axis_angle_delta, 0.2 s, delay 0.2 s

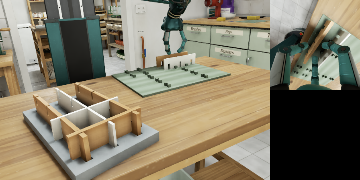R 12 430 78, 0 0 -100, 98 18 0, 46, tips 0 -31 153, 27 16 152, -27 16 152. Base. Camera 976 -11 289, -90 23 -36, 27 96 -6

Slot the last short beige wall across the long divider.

position: -0.1 0.1 -1.7; rotation: 0.67 0.50 0.56 0.4; index: 0.0 0.0 0.0; middle: 0.0 0.0 0.0
base: 0.0 0.0 0.0
